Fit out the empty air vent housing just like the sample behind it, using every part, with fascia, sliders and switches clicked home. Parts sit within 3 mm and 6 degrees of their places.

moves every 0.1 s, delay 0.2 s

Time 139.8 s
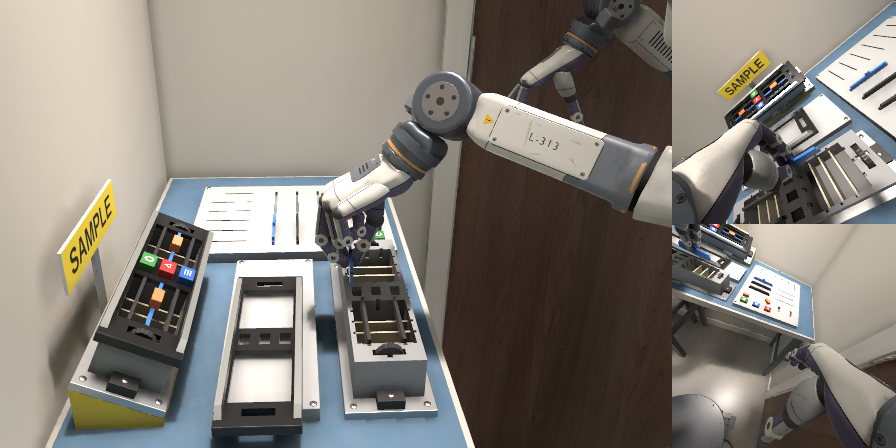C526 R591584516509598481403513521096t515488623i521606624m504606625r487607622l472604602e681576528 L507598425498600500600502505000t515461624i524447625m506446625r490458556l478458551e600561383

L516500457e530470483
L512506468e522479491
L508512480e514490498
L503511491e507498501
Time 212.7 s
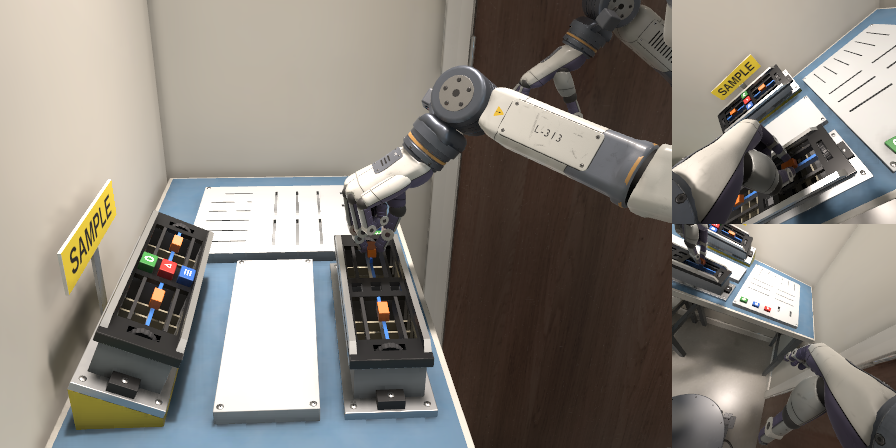C526 R591584516510598482403513521096t515488623i521606624m504606625r487607622l472604602e681576528 L513600438498600500600502507001t515465624i516444626m507455562r490457555l478458551e599561382

L500501500500498500500
L500502500
L500503500
L500503500
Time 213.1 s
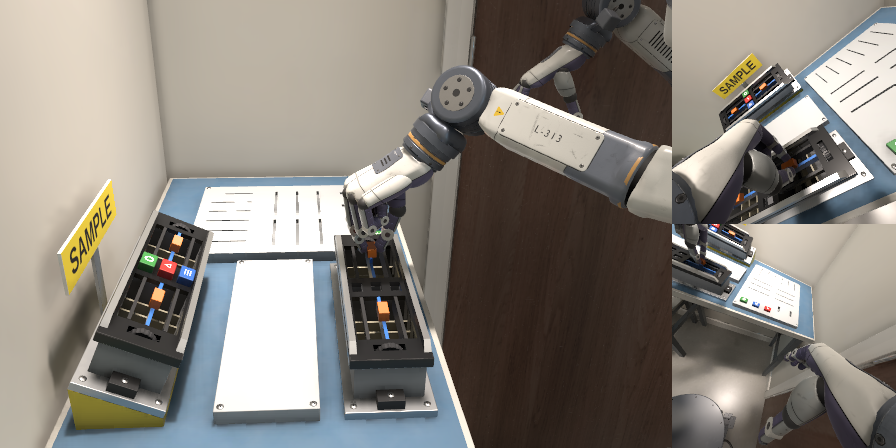C526 R591584516510598482403513521096t515488623i521606624m504606625r487607622l472604602e681576528 L513600438498600500600502509001t515465624i516444626m507455562r490457555l478458551e599561383

L500503500
L500503500
hold
L500502500
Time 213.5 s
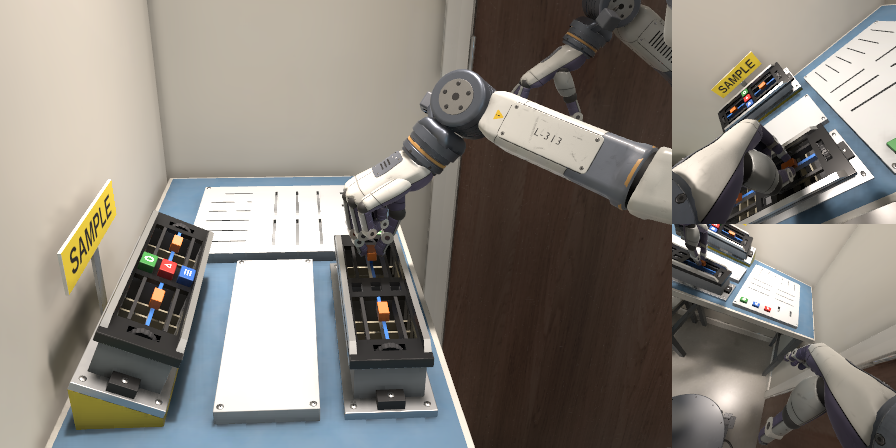C526 R591584516510598482403513521096t515488623i521606624m504606625r487607622l472604602e681576528 L513601438498600500600502509001t515465624i516444626m507455562r490457555l478458551e600562383

hold
hold
hold
hold
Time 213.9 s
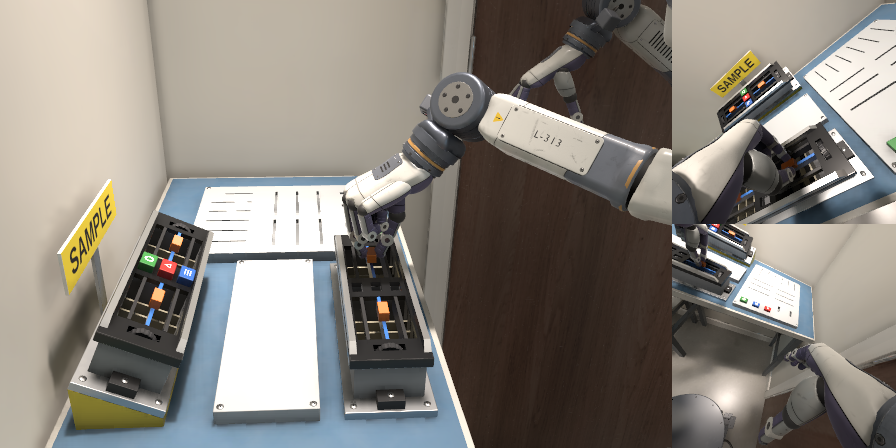C526 R591584516510598482403513521096t515488623i521606624m504606625r487607622l472604602e681576528 L513602438498600500600502509001t515465624i516444626m507455562r490457555l478458551e600562384

hold
L500501500
Lt502490497i502509496
L500501500t501497499i501503499
Lt500501500i500499500
Lt500503500i499497500
Lt500505500i499495500
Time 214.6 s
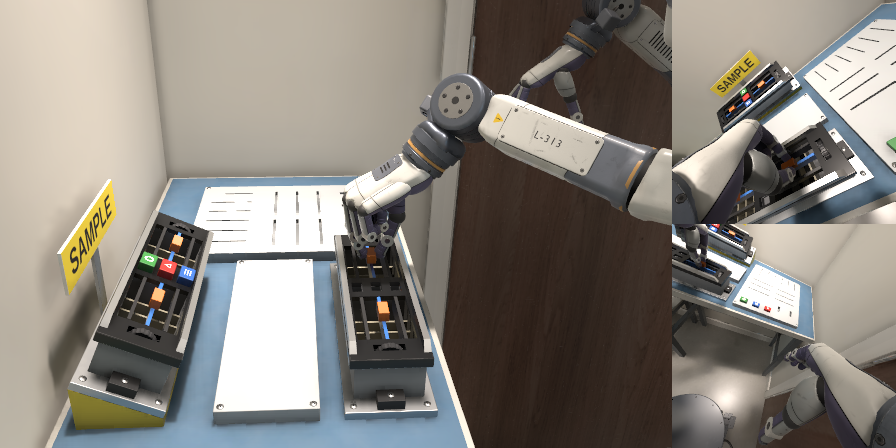C526 R591584516510598482403513521096t515488623i521606624m504606625r487607622l472604602e681576528 L513602438498600500600502509001t515466624i516443626m507455562r490457555l478458551e600562384

Lt500507500i499492499m500501505r500502504l500501504
Lt500503500i499494500m500501504l500501503
Lm500501508r500502507l501502505
Lm500500505r500500504l500500503
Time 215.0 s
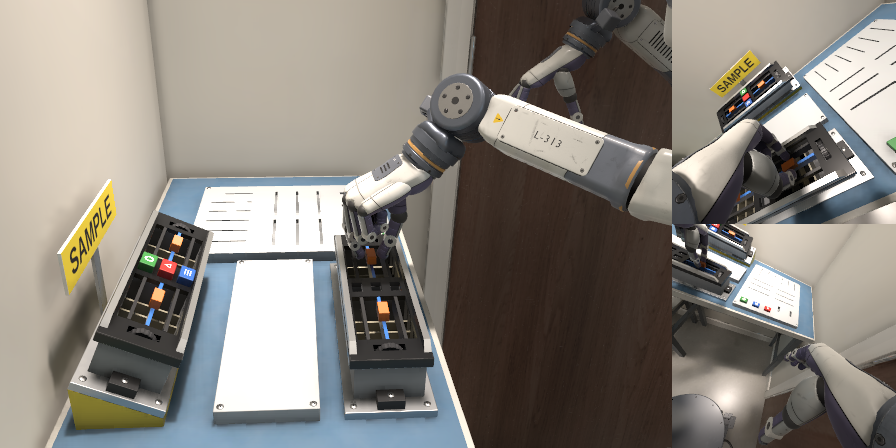C526 R591584516510598482403513521096t515488623i521606624m504606625r487607622l472604602e681576528 L513602438498600500600502509009t515471624i515438625m507455564r490457556l478459551e600562384

Lt500499500i500501500r500500502l500500503
Lm500500502r500500502l500500503
Lm499500502r500500502l500500502
Lm499500502r500500502l501500501
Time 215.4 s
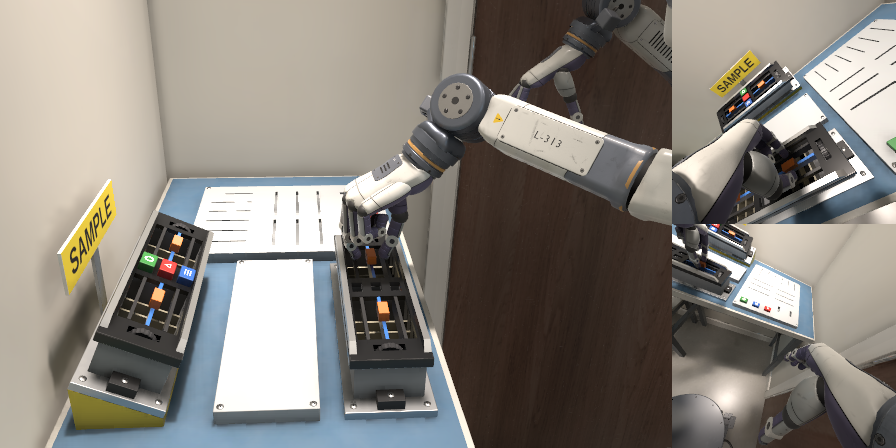C526 R591584516510598482403513521096t515488623i521606624m504606625r487607622l472604602e681576528 L513602438498600500600502509011t515472624i515435626m507456571r490459562l478460557e600562384

Lm500500502r500500502l501500501
Lm500500502
Lr500501501l500501501
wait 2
L500491501
L500481502t500505501i500495500
L500479507500504500500
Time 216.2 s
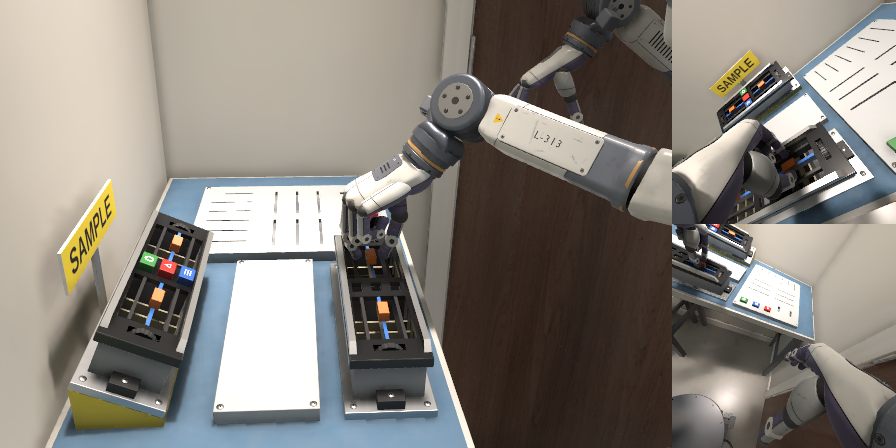C526 R591584516510598482403513521096t515488623i521606624m504606625r487607622l472604602e681576528 L513602438498600500600502509010t515471624i515435626m506457574r490460566l478461560e600562384

L501485512500509500500t500504500
L501493518500514500500
L501499523500518500500e482492489
L502503525500520500500
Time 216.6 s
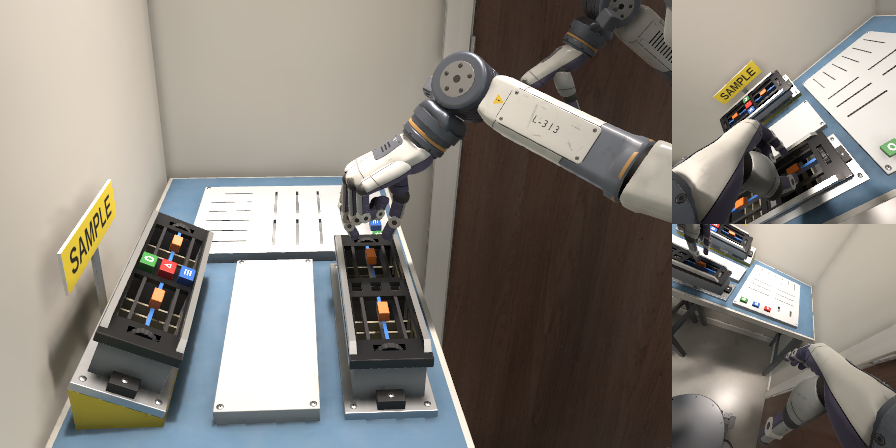C526 R591584516510598482403513521096t515488623i521606624m504606625r487607622l472604602e681576528 L513595441498600500600502504017t515476625i515431626m506456574r490460566l478461560e597561382

L502504526500520500500
L502505527500520500500
L501505527500520500500
L502505527500521499500
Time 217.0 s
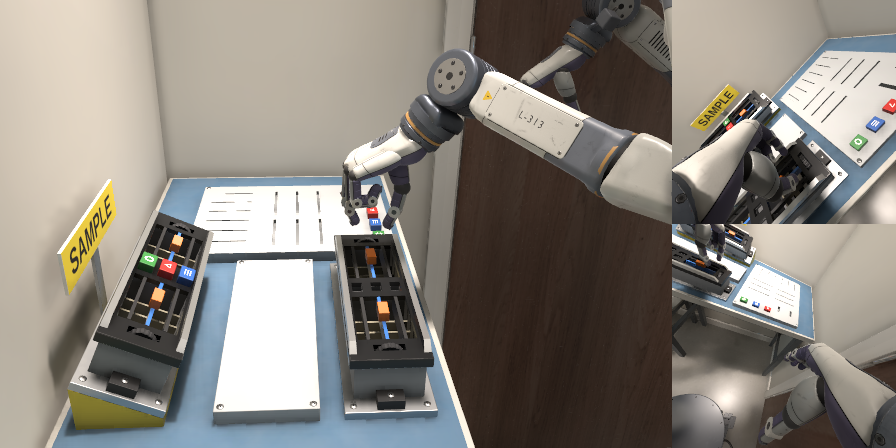C526 R591584516510598482403513521096t515488623i521606624m504606625r487607622l472604602e681576528 L514596450498600500598502478018t515476624i515430626m506457574r490460566l478461560e590558379

L502505527500521499500
L502505527500520500500
L502505527500520500500
L502505527500520500500
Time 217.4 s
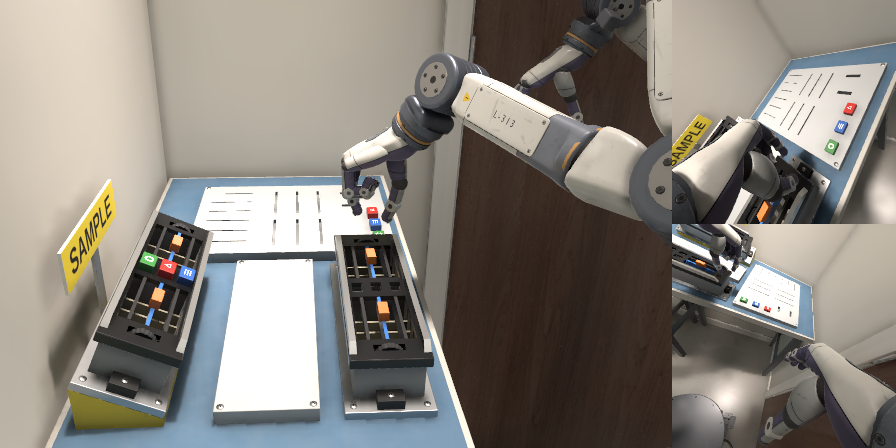C526 R591584516510598482403513521096t515488623i521606624m504606625r487607622l472604602e681576528 L515598461499600500587501452018t515476624i515430626m506457574r490460566l478461560e579556377

L501505526500520499500
L501505527501520499500
L501505527501520499500
L502505527500520500500
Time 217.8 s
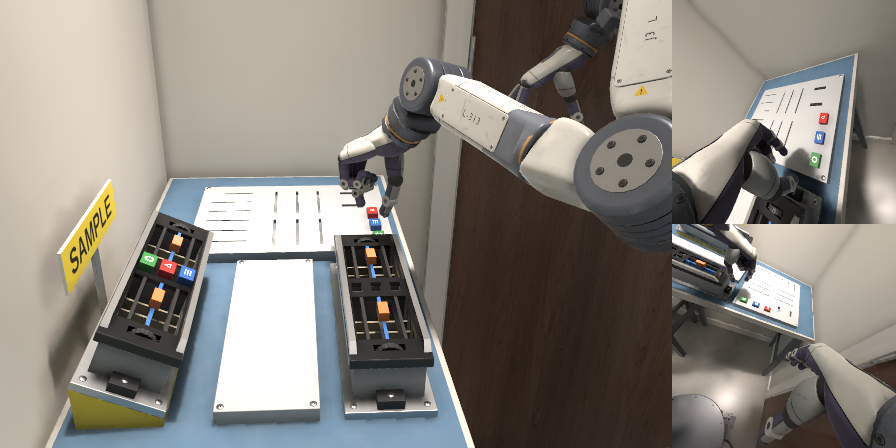C526 R591584516510598482403513521096t515488623i521606624m504606625r487607622l472604602e681576528 L516600472499600500571501429018t515476624i515430626m506457574r490460566l478461560e567553379

L502504527500521500500
L502504526500520500500
L501505526500520500500
L502505526500520499500
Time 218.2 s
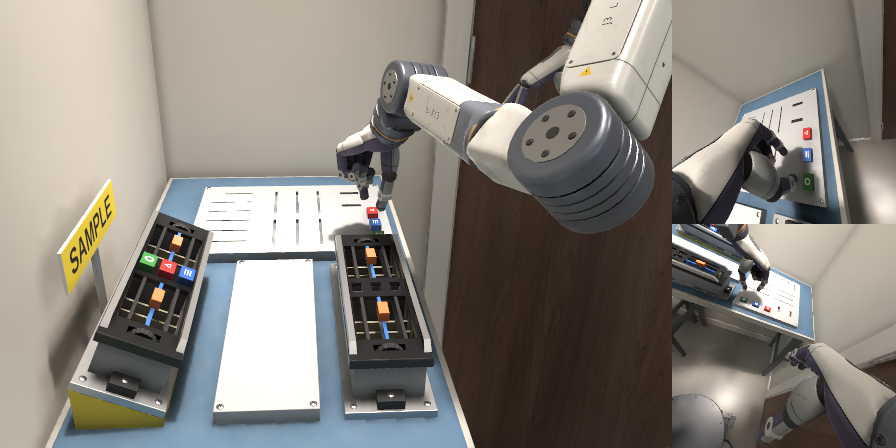C526 R591584516510598482403513521096t515488623i521606624m504606625r487607622l472604602e681576528 L517602482499600500548500412018t515476624i515430626m506457574r490460566l478461560e553550383

L502505526501520499500
L502508524501519499500
L501511520500518500500
L501516514500512500500
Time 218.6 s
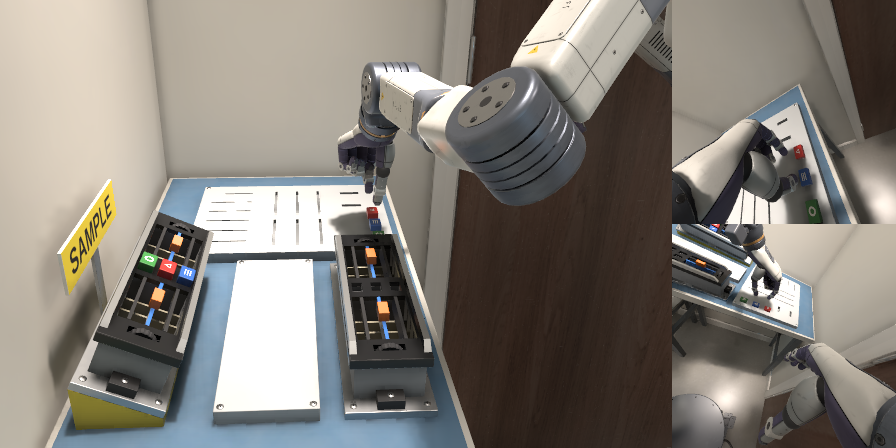C526 R591584516510598482403513521096t515488623i521606624m504606625r487607622l472604602e681576528 L517604493500600499522500403018t515476624i515430626m506457574r490460566l478461560e540546390

L501520509
L501521504
L500518501
L500510500
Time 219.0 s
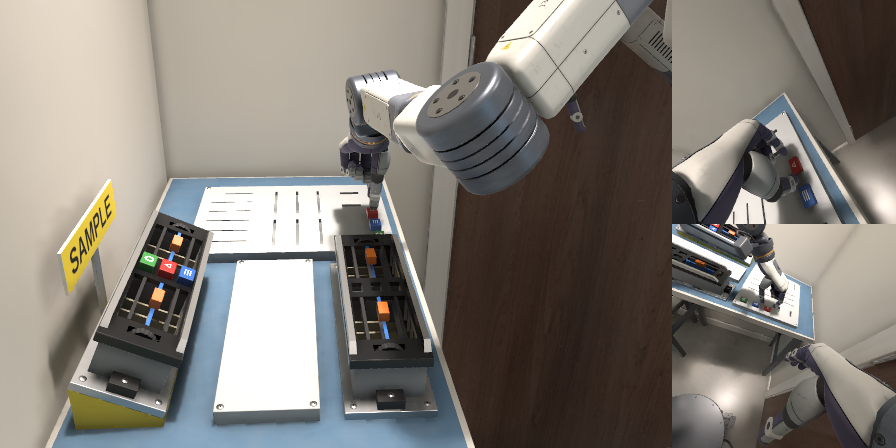C526 R591584516510598482403513521096t515488623i521606624m504606625r487607622l472604602e681576528 L518610499500600499505499400018t515476624i515430626m506457574r490460566l478461560e536548397

L500504500
hold
Lt500495500i500506500
hold
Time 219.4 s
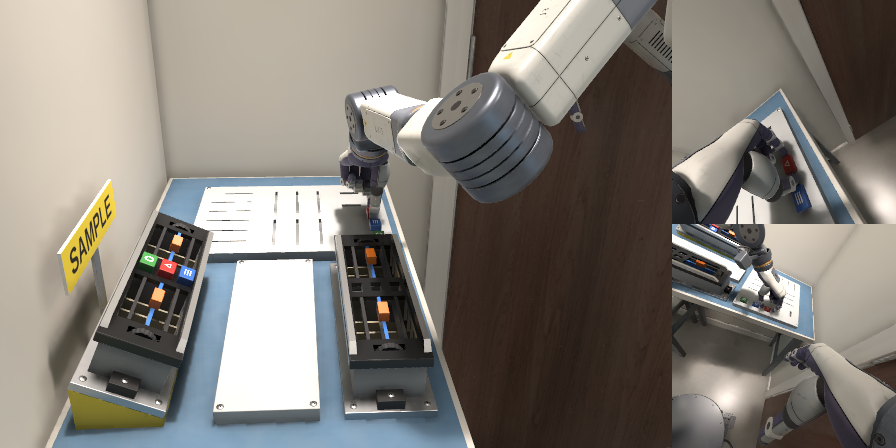C526 R591584516510598482403513521096t515488623i521606624m504606625r487607622l472604602e681576528 L518615500500600500505500400018t515476624i515430626m506457574r490460566l478461560e537550398

L500500500t500495500i500506500
Lt500499500i500502499
Lt501495499i501507498m500500499l501500499
Lt501489497i501512496m500500497r500500497l501500497
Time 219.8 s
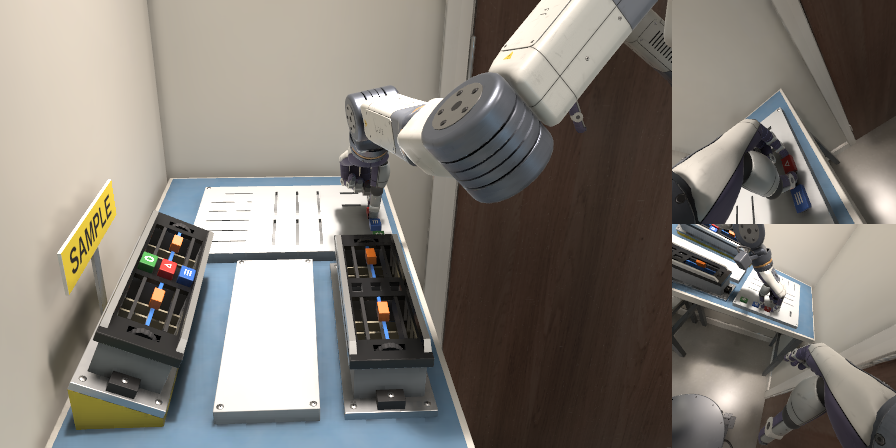C526 R591584516510598482403513521096t515488623i521606624m504606625r487607622l472604602e681576528 L518615500500600500505500400012t515473625i515434626m506457574r490460566l478461560e538550398

Lt501485496i502515496
Li502514496m500500497r500500497l501500497
Lm500500497r500500497l501499497
Li502514496m500500497
